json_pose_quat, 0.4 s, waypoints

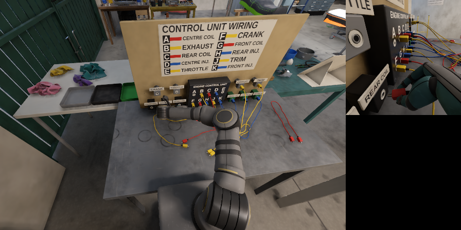R 622 7 65, 72 -9 -69, -12 -99 0, 1, tips 5 30 103, 14 49 106, 6 38 53. Base. Head -8 49. Camera 17 148 707, 65 -9 -75, -14 -99 0
{"arm": {"position": [0.622, 0.007, 0.065], "rotation": [0.025, 0.917, -0.056, 0.394], "gripper": 0.001, "thumb": [0.005, 0.030, 0.103], "index": [0.014, 0.049, 0.106], "middle": [0.006, 0.038, 0.053]}, "base": [0.000, 0.000, 0.000], "head": [-0.141, 0.855]}

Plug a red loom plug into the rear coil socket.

{"arm": {"position": [0.630, 0.006, 0.066], "rotation": [0.024, 0.917, -0.055, 0.394], "gripper": 0.000, "thumb": [0.016, 0.056, 0.092], "index": [0.018, 0.024, 0.093]}}
